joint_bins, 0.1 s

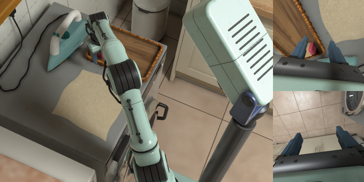R joints -38 5 -5 88 -21 91 32, 295 -105 266, 0 0 -100, 0 100 0, 94. L joints 31 12 -11 81 -3 64 9, 294 530 98, 9 0 -100, -79 61 -7, 58. Torso joints 280. Camera -514 88 1354, 49 17 -85, 41 -91 5

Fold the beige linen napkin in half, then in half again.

128 128 128 128 128 128 128 255 126 127 126 132 127 127 143 158 128
